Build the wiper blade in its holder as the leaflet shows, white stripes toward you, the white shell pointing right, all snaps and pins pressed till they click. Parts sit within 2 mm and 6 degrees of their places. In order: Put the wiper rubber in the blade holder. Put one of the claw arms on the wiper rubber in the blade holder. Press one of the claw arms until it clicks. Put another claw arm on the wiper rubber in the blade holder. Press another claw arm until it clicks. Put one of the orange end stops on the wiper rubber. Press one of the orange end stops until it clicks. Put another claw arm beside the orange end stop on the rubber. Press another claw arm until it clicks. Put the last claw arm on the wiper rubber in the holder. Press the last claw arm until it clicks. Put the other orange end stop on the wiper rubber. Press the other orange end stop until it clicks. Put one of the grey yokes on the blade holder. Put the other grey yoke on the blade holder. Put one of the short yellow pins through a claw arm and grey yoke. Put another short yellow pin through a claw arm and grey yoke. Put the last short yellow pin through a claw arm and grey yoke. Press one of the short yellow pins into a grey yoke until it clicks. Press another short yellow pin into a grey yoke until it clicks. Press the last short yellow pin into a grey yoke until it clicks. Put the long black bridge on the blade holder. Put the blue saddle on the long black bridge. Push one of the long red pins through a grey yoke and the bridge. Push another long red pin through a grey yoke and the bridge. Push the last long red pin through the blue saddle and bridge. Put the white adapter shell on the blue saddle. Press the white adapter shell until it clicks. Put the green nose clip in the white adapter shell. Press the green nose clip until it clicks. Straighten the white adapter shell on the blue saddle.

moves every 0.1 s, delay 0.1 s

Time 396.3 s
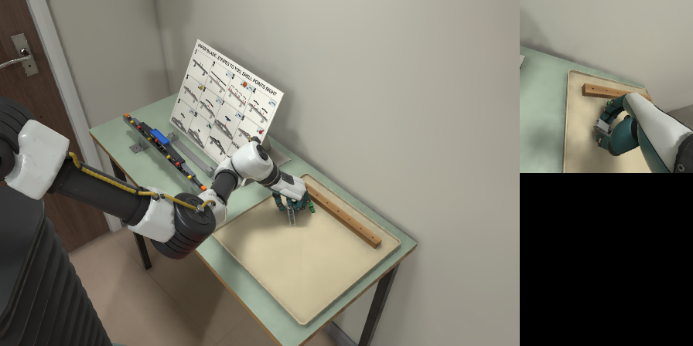C544 R520726455500600500599500511026t515527624i524567625m506567625r490540566l478539560e462657380

Rt500506500i500496500m500495500
Rt500505500i500494500m500494500
Rt500505500m500495500
Rt500505500i500495500m500495500
Rt500503499i500498499m500498499
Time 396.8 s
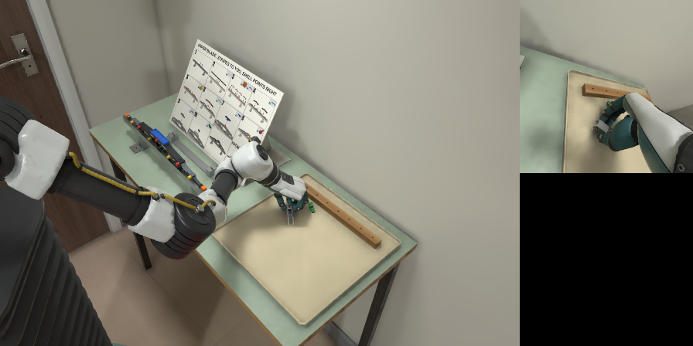C544 R520726455500600500599500511013t515533625i524561626m506560626r490540566l478539560e463657380

R499498499t501508497i499497498m500496497r500500499l501500499
R498494500t501513495i499495498m500494497r500500497l501500497
R497488501t501514495i499494498
R490481505500498500500r500500497l501500497
R479475509500496500500t501512496m500493497r500500497l501500497
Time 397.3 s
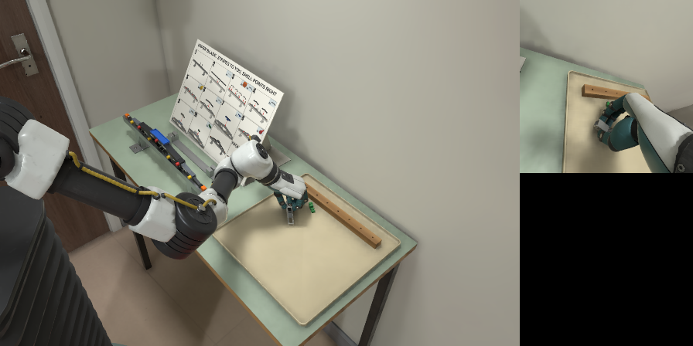C544 R519725455500600500599500511011t515535624i524561625m506560626r490540564l479539558e464656379

R465471517500493500500r500500497
R453470523500492500500
R446471528500491500500r500500497l500500498
R442473530500490500500
R441474531500490500500
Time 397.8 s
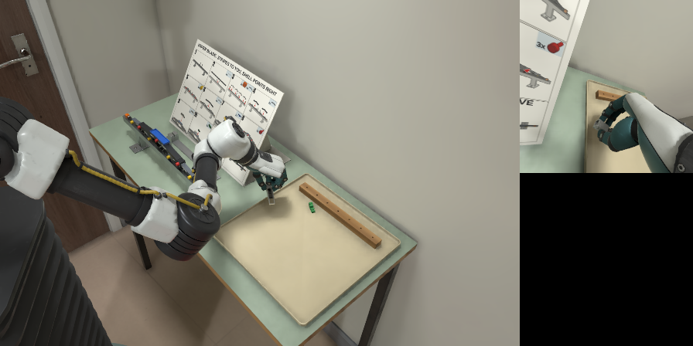C544 R503712464500600500598500522010t515535624i524561625m507560626r491540560l479539554e464655378

R441476532500491500500r499501498l500501499
R441477532500491500500
R441478531500491500500
R440479531500490501500r500501499l500501499
R439479531500490501500
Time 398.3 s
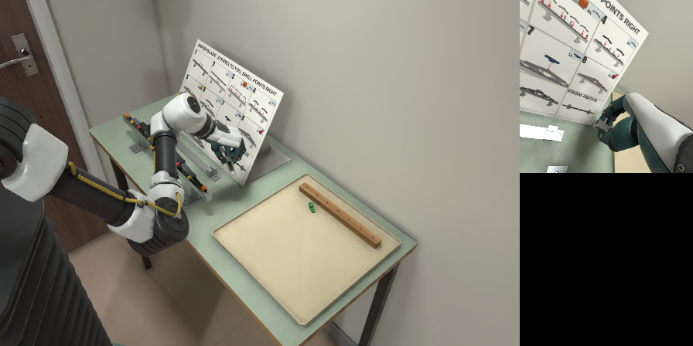C544 R475701479501600501593499537010t515535624i524561625m507560626r490540557l479540552e445669390

R439480530499490500500
R438481529500491500500r500502499l500501499
R439483528500490500500
R440485526500490500500
R445488523500490500500
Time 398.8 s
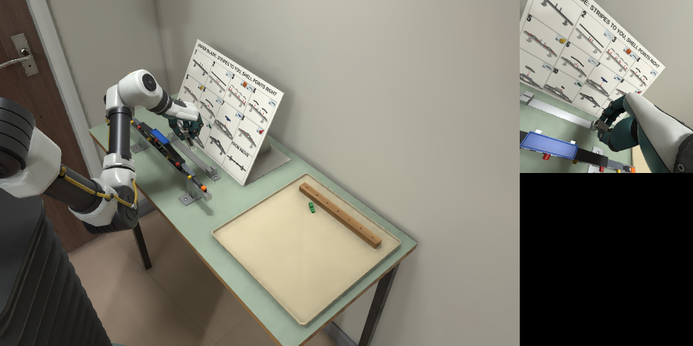C544 R448693492500600500587500550010t515535624i524561625m507560626r490542556l478542551e416675407

R453493518500491500500
R465498512500492500500
R478501507501495500500
R489501502
R496500500501499501500
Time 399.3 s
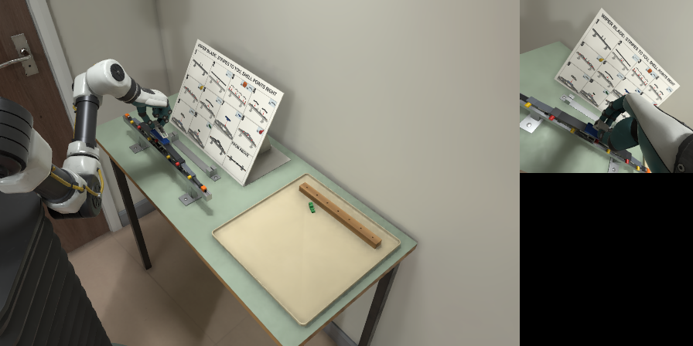C544 R425690502501600500578500563010t515535624i524561625m507560626r490543556l478542551e398673414

hold
hold
hold
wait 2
R499498498
R499499497
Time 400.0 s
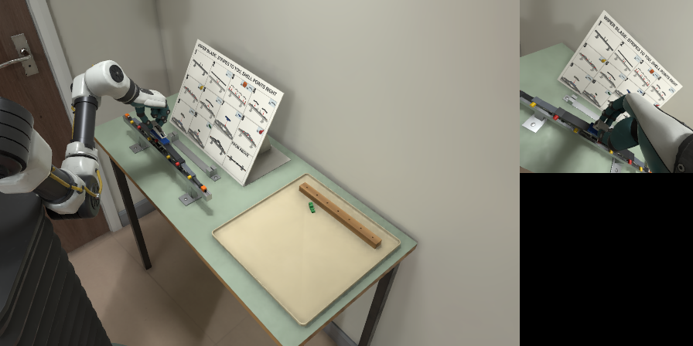C544 R424690503500600501577500564010t515535624i524561625m507560626r490543556l478542551e398673413

hold
Rm499492496
hold
hold
Rl501499502
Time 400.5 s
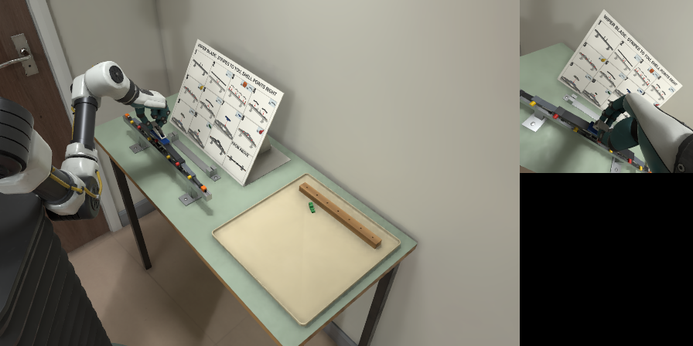C544 R424690502500600500577500564010t515535624i524560625m506559625r490543556l478542551e398674413

hold
hold
Rl501499501
hold
Rl501499501
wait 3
R499501499500498499500
R499504499500497498500
R499507499501496498500
R499506499501496499500
